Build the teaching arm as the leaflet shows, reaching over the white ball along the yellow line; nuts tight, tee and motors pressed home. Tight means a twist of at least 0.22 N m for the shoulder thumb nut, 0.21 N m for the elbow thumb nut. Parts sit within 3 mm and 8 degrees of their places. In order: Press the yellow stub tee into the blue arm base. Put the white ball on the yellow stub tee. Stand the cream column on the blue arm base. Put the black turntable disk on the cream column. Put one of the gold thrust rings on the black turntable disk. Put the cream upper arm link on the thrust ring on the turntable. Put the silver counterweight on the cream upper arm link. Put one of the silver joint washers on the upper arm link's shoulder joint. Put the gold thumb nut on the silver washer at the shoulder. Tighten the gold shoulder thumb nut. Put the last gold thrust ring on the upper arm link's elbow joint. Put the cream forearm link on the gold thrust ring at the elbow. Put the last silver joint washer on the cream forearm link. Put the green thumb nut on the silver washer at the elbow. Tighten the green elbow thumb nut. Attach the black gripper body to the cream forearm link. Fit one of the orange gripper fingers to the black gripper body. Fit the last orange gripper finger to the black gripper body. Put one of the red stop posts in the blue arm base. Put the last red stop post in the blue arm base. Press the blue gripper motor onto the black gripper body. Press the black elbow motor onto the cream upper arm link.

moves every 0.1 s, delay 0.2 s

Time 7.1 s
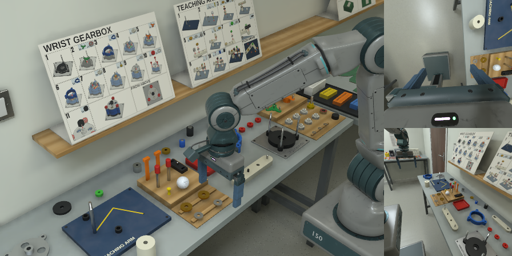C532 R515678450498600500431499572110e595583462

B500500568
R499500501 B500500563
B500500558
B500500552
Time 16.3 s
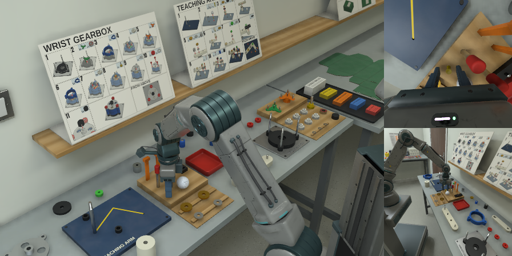C532 R478737527498600500502500600040e509625465

R500500500
R500494500
R500482500
R492479490
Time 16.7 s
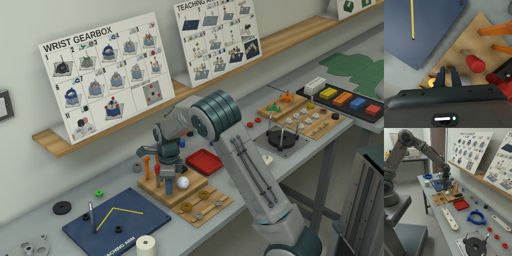C532 R478737527498600500502500600014e510625464

R477488475
R464499461
R459504456
R465506462
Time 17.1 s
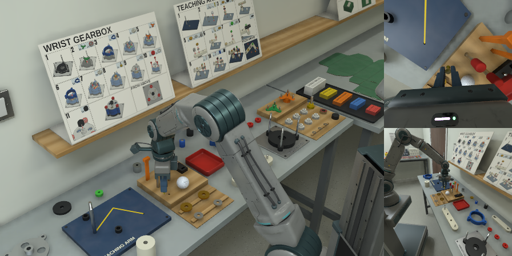C532 R470731519498600501502499600014e509622458

R475509473
R486508485500500500500
R494504494
hold
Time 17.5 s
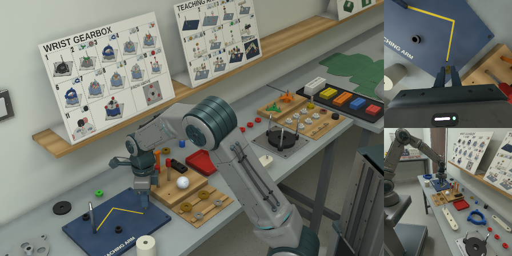C532 R459734507498600501501499600014e505624453

R500500500
hold
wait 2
R499504501
R499508502
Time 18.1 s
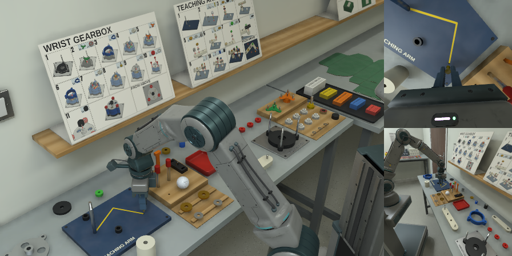C532 R459734507498600501502499600014e505624453

R499512502
R499512501
hold
R500503500
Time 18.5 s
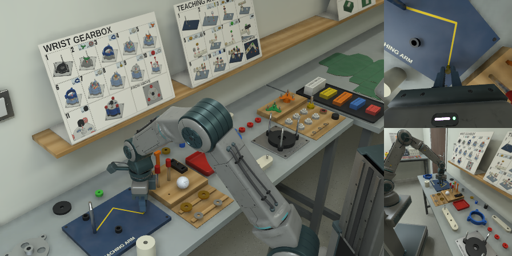C532 R458739507498600501502499600014e503626454

hold
hold
hold
R500504499
R500509499
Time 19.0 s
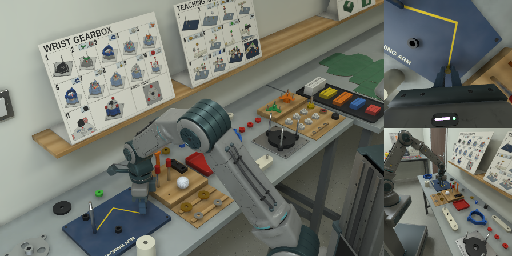C532 R458739508498600501502499600014e503626455

R501508499
hold
hold
R500500500500500500500
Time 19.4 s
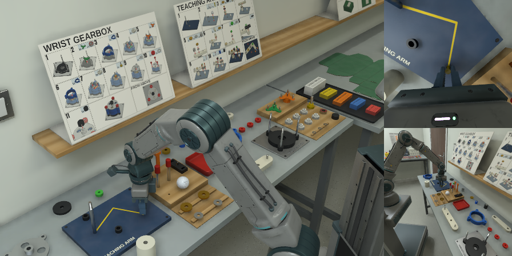C532 R458740508498600501502499600014e502626455

hold
hold
hold
R500500500500500500540
R500500500500500500540
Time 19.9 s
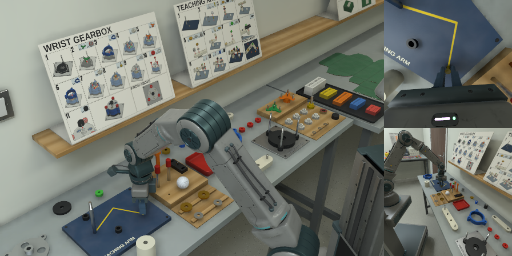C532 R458740508498600501502499600014e502626455

R499500500500500500540
R499500500500500500521
R500500500
hold
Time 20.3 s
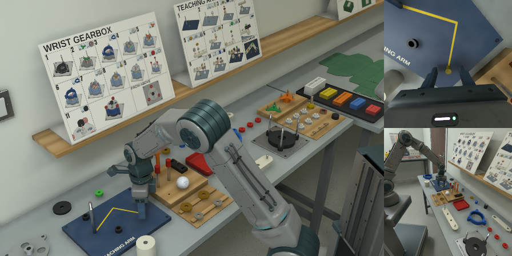C532 R458740508498600501502499600054e502626455

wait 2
R501497501
R503490502500501499500
R510484509500502499500
R523481523500506500500
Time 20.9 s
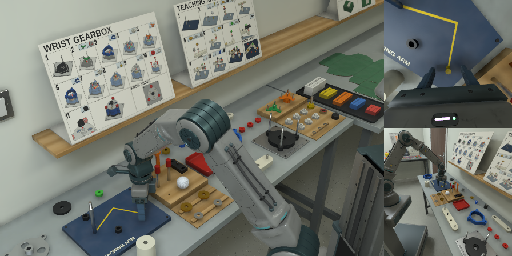C532 R458740508498600501502499600065e502626455

R536480537500509500500
R545479545500510500500
R546479545500510500500
R546481542500511500500
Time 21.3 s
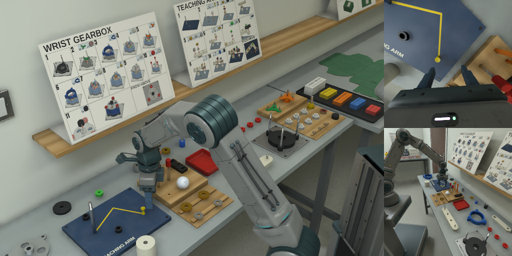C532 R469732518499600501511499599065e509623458

R540485536500509500500
R530492528500507500500
R519498518500505500500
R509501508
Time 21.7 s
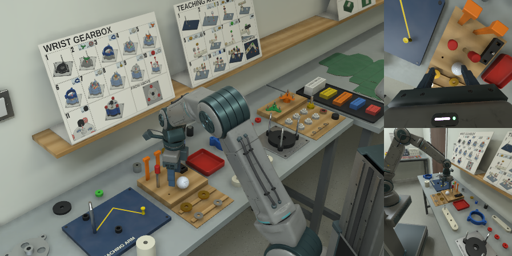C532 R486725534498600501524499597065e515622464

hold
R500500500
hold
hold
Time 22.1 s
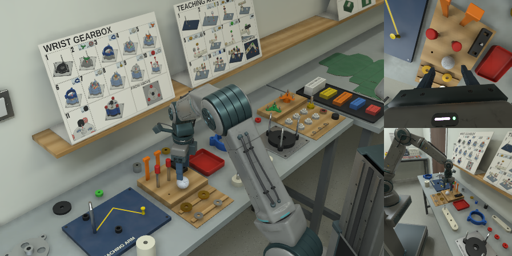C532 R490725537498600501527499596065e516622465

hold
R500508500
R499516500
R499524499
R499526499500500499500
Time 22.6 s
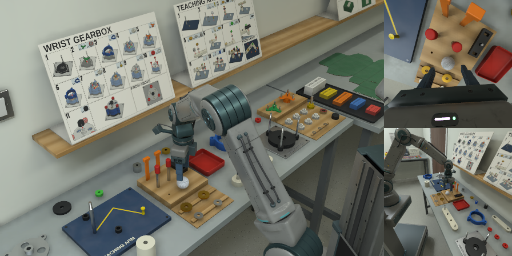C532 R489728537498600501527499596065e515623466

R500524499
R500519500
R501511500
hold
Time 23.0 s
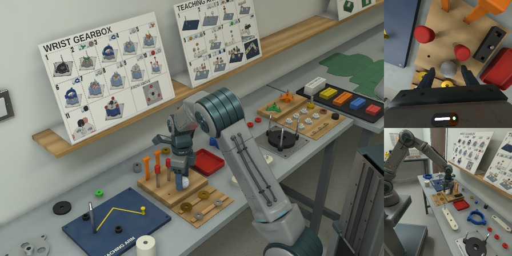C532 R489737537499600501527499596065e511626470

hold
hold
R500500500500500500460
R500500500500500500460
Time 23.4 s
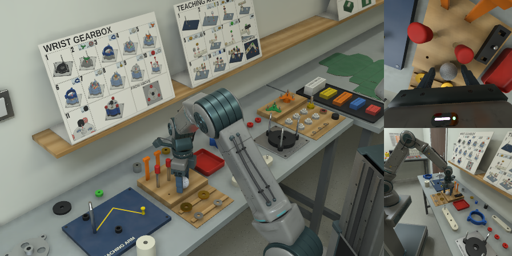C532 R489738537499600501527499596065e511627470

R500500500500500500460
R500500500500500500490
R499495499500500500490
R496485497500500500490
R487481487
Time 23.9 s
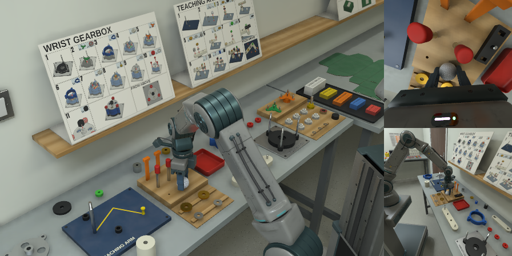C532 R489738537499600501527499596041e511627470

R473484473
R460490461
R453492455
R453493455e487497473
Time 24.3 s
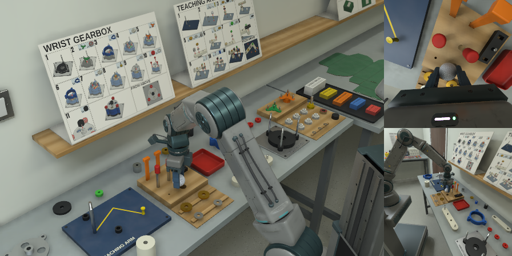C532 R484733532499600502527499596040e512624465

R455493458e487499475
R463497465499500501500e489501481
R474502474e492502488
R486504484e495502494
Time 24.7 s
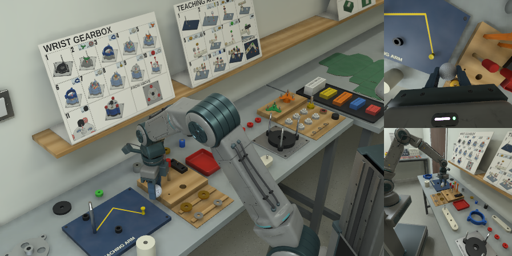C532 R465730515500600502527498596040e507622454

R494503493
hold
hold
hold
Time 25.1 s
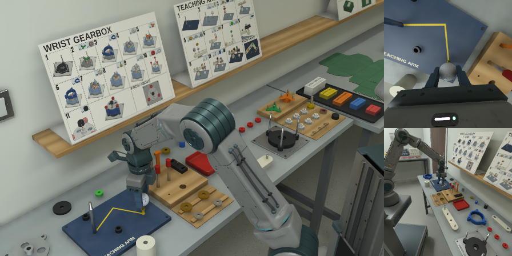C532 R458731507499600501527499596040e504623451

hold
R500501500
R500503501
R500505501
R501506502
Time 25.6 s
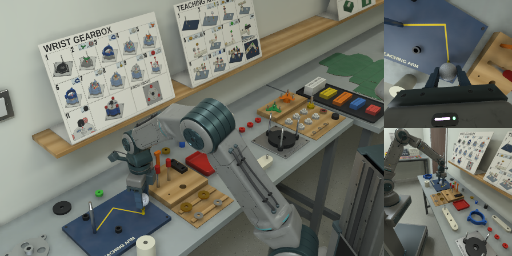C532 R458731507499600501527500596040e504623451

R501506501501500500500
R501507501
R500507500
R500505500
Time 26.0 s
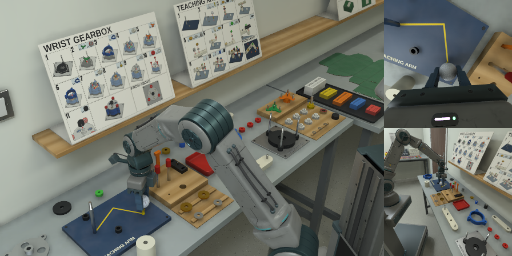C532 R458734508499600502527499596040e503624451

R500502500
hold
hold
R501501500500500500539
hold
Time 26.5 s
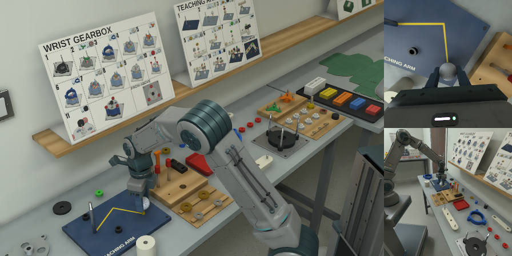C532 R458735508499600502527499596040e503625452

hold
hold
hold
hold
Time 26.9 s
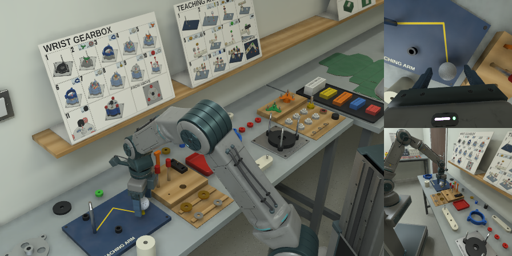C532 R458735508499600502527499596079e503625452

R500494500
R500484500
R500473497500499500500
R501466490500498500500
R502470476500495500500
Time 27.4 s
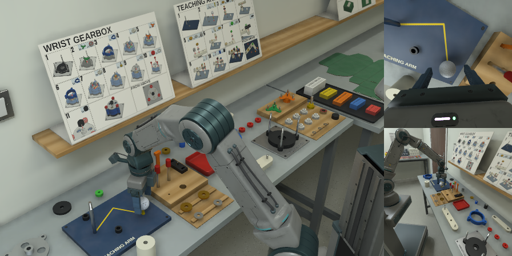C532 R458731508498600502527499596079e504624451

R505482457499492500500
R506495443499490499500
R506502437500490499500
R507504439500490500500
